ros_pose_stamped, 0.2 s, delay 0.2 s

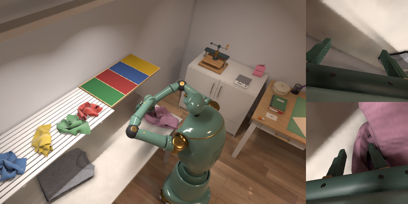R 613 4 835, 37 -3 -93, -36 -92 -12, 49. L 544 199 1000, 41 29 -86, -58 82 0, 107. Base. Camera -240 1044 2302, 42 -57 -70, -75 -65 8
right_pose: {position: {x: 0.6127, y: 0.0041, z: 0.8351}, orientation: {x: -0.963, y: 0.194, z: -0.188, w: 0.023}}
right_gripper: {position: 0.0487}
left_pose: {position: {x: 0.5441, y: 0.1992, z: 0.9997}, orientation: {x: -0.292, y: 0.920, z: 0.077, w: 0.249}}
left_gripper: {position: 0.1075}
base: {forward: 0.0000, left: 0.0000, turn_left: 0.000}

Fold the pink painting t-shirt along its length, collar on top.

right_pose: {position: {x: 0.6137, y: 0.0039, z: 0.8318}, orientation: {x: -0.962, y: 0.194, z: -0.189, w: 0.024}}
left_pose: {position: {x: 0.5438, y: 0.1991, z: 0.9998}, orientation: {x: -0.292, y: 0.920, z: 0.077, w: 0.249}}
base: {forward: 0.0000, left: -0.0001, turn_left: 0.000}
